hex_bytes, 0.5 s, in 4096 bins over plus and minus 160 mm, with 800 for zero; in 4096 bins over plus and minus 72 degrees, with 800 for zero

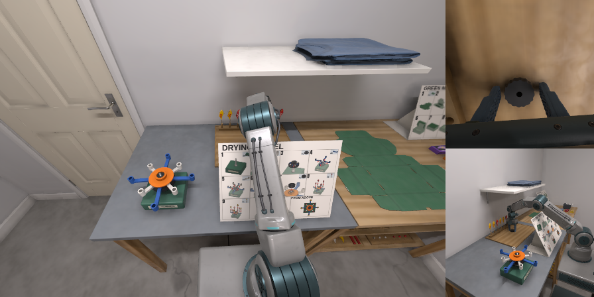R 187 592 701, 0 100 1, 4 1 -100, 58. Base. Camera 616, 0 69 72, 100 0 0

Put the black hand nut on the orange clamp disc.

7FE7FF7FB800800800B41800800800
